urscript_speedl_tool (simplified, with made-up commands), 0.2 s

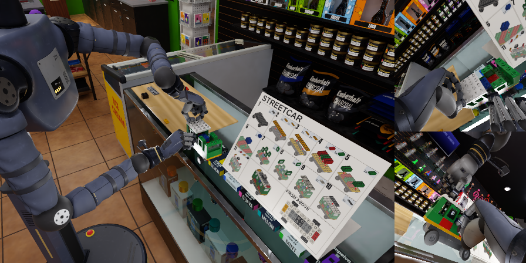R -4 610 799, 87 37 33, 34 -93 13, 0, tips 21 44 80, 17 50 125, 6 43 74, -10 40 66, -22 39 60. L -8 561 865, 0 100 0, -88 0 -48, 0, tips 18 -38 106, 19 -56 107, 6 -43 74, -10 -40 66, -22 -39 60. Base. Camera 674, 0 58 82, 100 0 0

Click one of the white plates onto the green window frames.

right: speedl(in_tool([0.000, 0.000, 0.000, 0.00, 0.00, 0.00]), a=5)
right: rq_move(255)
right: set_thumb([0.000, 0.000, 0.000])
right: set_index([0.003, -0.005, -0.002])
right: set_middle([0.000, 0.000, 0.000])
right: set_ring([0.000, 0.000, 0.000])
right: set_little([0.000, 0.000, 0.000])
left: speedl(in_tool([0.000, 0.000, 0.000, 0.00, 0.00, 0.00]), a=5)
left: rq_move(254)
left: set_thumb([0.000, 0.000, 0.000])
left: set_index([0.000, 0.000, 0.000])
left: set_middle([0.000, 0.000, 0.000])
left: set_ring([0.000, 0.000, 0.000])
left: set_little([0.000, 0.000, 0.000])
set_base([0.000, 0.000, 0.00])
